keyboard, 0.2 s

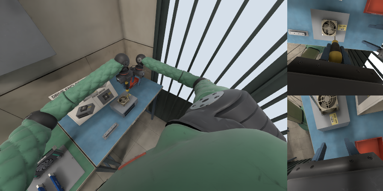R -72 607 654, -25 91 -34, -81 0 58, 60. L -128 515 516, -1 100 0, 68 1 74, 29. Base. Head -38 50. Camera 770, 0 77 64, 100 0 0

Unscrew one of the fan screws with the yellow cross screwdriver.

L> a1 s1 q16 x29
